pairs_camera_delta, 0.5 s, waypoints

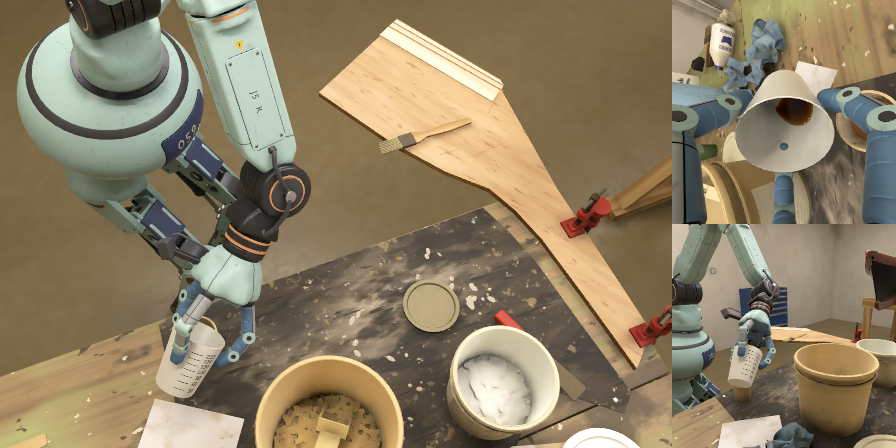R -192 167 920, -45 88 17, 29 -3 96, 62, tips 0 -38 146, 34 20 146, -33 19 146. Camera 1832, 3 -49 -87

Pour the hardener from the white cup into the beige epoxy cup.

position x=-33 y=+8 z=+17 rotation rx=-6.7 ry=-3.9 rz=+1.9 grip=-15 thumb thumb_x=+0 thumb_y=+6 thumb_z=-1 index index_x=-9 index_y=-5 index_z=-2 middle middle_x=+8 middle_y=-4 middle_z=-2
